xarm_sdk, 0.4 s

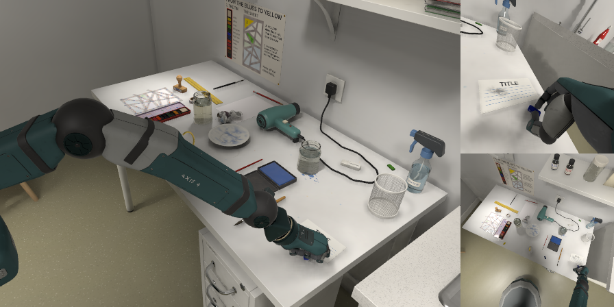R 635 -462 12, 21 11 -97, 53 -85 2, 2, tips 18 34 106, 18 57 108, 6 44 68. Base. Camera 100 -720 717, 59 57 -58, 70 -72 1
arm.set_servo_cartesian([634.8, -461.6, 12.2, 179.0, -13.9, 32.1])
arm.set_gripper_position(14)
arm.move_thumb(18.2, 33.9, 106.2)
arm.move_index(18.4, 56.8, 108.1)
arm.move_middle(6.3, 44.1, 67.8)
base.move(0.0, 0.0, 0.0)

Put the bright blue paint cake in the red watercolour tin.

arm.set_servo_cartesian([635.0, -461.9, 43.9, 179.0, -13.9, 32.3])
arm.set_gripper_position(0)
arm.move_thumb(18.0, 35.0, 105.1)
arm.move_index(19.5, 53.4, 107.0)
arm.move_middle(6.3, 44.2, 68.0)
